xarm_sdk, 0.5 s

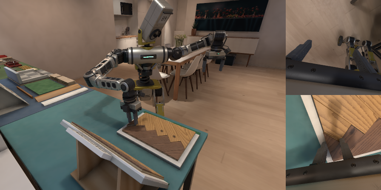R 509 -155 46, 9 8 -99, 70 70 12, 34. L 297 396 250, 0 0 -100, 0 -100 0, 110. Base. Camera 1177 -189 531, -89 12 -44, 14 99 -1
right.set_servo_cartesian([509.4, -154.8, 46.5, 173.1, 0.0, 134.8])
right.set_gripper_position(260)
left.set_servo_cartesian([297.2, 396.1, 250.4, 180.0, 0.0, 0.0])
left.set_gripper_position(850)
base.move(0.0, 0.0, 0.0)

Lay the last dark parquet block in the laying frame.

right.set_servo_cartesian([509.7, -156.4, 38.1, 172.7, 0.3, 134.8])
right.set_gripper_position(221)
left.set_servo_cartesian([297.2, 396.2, 250.4, 180.0, 0.0, 0.0])
base.move(0.0, 0.1, 0.0)
